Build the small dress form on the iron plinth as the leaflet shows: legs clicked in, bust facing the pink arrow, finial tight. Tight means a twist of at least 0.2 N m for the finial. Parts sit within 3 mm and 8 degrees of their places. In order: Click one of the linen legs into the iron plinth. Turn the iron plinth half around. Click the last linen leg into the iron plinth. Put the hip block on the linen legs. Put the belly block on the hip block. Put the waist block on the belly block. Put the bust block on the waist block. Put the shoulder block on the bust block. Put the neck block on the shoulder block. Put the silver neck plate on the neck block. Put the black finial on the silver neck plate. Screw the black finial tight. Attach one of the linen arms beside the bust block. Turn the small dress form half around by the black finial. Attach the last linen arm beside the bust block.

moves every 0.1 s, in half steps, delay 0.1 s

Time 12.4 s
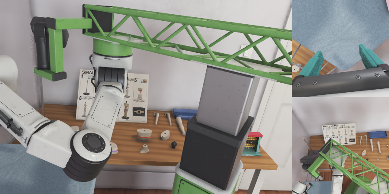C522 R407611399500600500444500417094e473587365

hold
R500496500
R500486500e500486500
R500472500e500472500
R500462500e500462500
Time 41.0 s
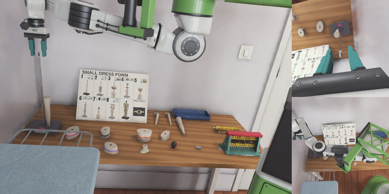C522 R381572519500600500400500493040e447518464

R502552498
R502540500
R500524502
R500514502
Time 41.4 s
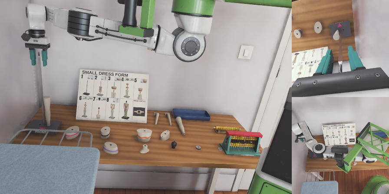C522 R381584519500600500400500493040e446523463

R500504500
hold
R500498500500500500460
hold
hold
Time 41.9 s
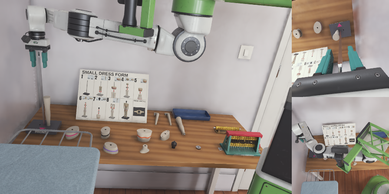C522 R381585519500600500400500493040e446525463

hold
hold
hold
hold
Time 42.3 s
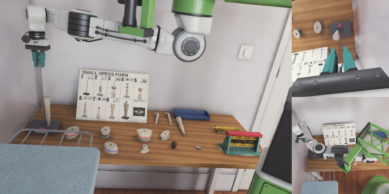C522 R381585519500600500400500493015e446524463

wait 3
R500494500
R500490500
R500484500
R500478498
R500474498
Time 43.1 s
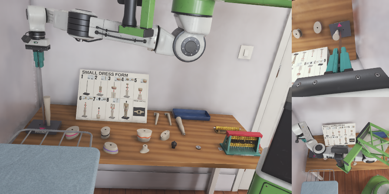C522 R381585519500600500400500493008e446524463

R500470500
hold
hold
R500468500
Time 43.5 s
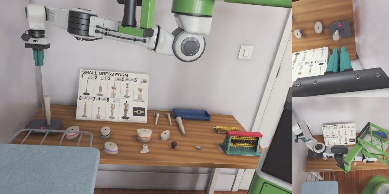C522 R381583519501600500400501493008e446523464

R502468498
hold
hold
R502484500500506500500
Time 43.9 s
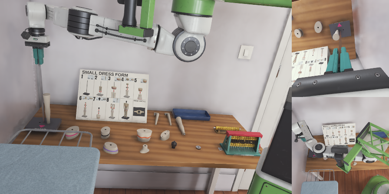C522 R381581519500600500400500493008e446522463

R504482500502512502500
R504482500502520502500
R504484500502528500500
R508484499500538500500
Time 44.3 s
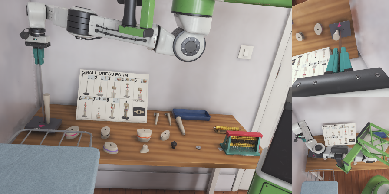C522 R381581519500600501400499504008e446522462

R510484499498544498500
R510482499498548500500
R510484499500548500500
R508482499502548502500
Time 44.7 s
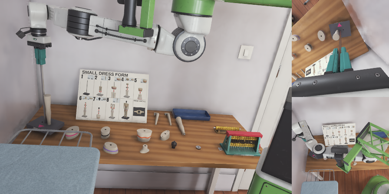C522 R383581519501600500406501533008e446523461

R508482499502548502500
R508484501502548502500
R508484499500548500500
R508484499498548498500
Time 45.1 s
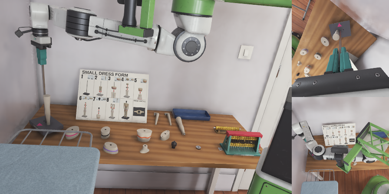C522 R384581519499600501427499569008e446523458

R510484499498548498500
R510484499500548500500
R508482499502548502500
R506482500502548502500
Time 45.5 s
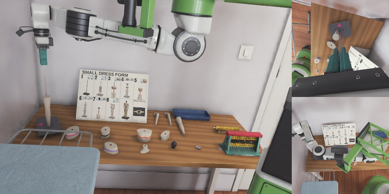C522 R386582519501600500458501591008e446523458

R506482502502548502500
R506484500500548500500
R504482500500550498500
R502484500498550498500
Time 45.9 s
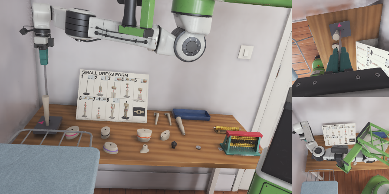C522 R387581519500600501493499600008e446523456

R502482500500548500500
R500482500502548504500
R500482500502548504500
R500484500500548502500
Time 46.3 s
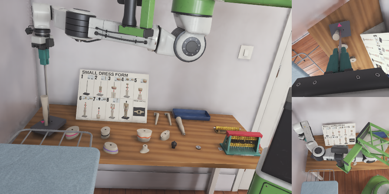C522 R387581519500600500531500595008e446524457

R502484498500548498500
R504482498500548498500
R504482500500548498500
R502482502500548502500
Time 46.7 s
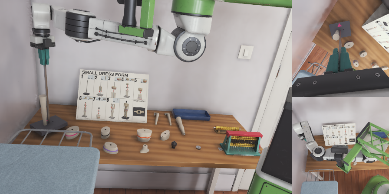C522 R387581519501600500563499577008e446524457

R500484500502548502500
R500484498500550502500
R502484498500550500500
R502482498498548500500
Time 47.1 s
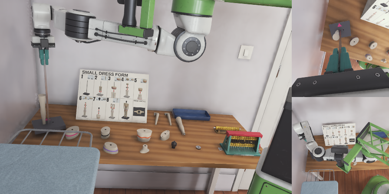C522 R387582519500600501587500548008e446524456

R502482500500546498500
R502482502500540500500
R502484500502534502500
R500482498502524502500
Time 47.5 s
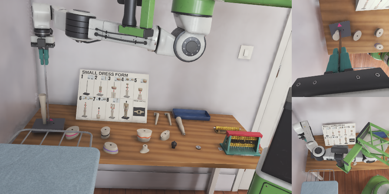C522 R387581520501600500598499517008e446524457

R500484498500514502500
R502486500498506500500
R502490500
R502492500
